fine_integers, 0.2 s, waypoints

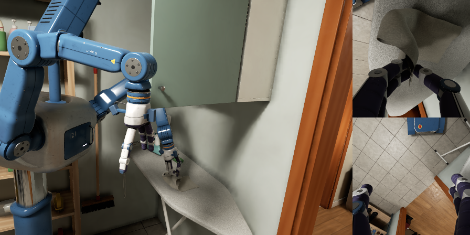R 546 -225 1329, 0 0 -100, 0 100 0, 126, tips 0 -75 146, 12 74 147, -12 74 147. L 507 353 986, 29 11 -95, 42 88 23, 0, tips 0 10 146, 12 -6 149, -12 -8 148. Camera 800 -769 1601, -26 93 -26, 96 29 7
54582,-22470,132933,-2,-31388,3,12610,0,-7488,14559,1151,7362,14674,-1152,7362,14675,50662,35275,98584,6737,27901,2507,9,0,1024,14645,1152,-628,14916,-1151,-763,14817

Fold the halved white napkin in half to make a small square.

54585,-22480,132930,-1,-31401,0,12610,0,-7487,14559,1152,7360,14675,-1152,7360,14675,50751,35702,98373,6784,28084,2049,0,0,-650,13887,1151,961,14160,-1152,605,14196
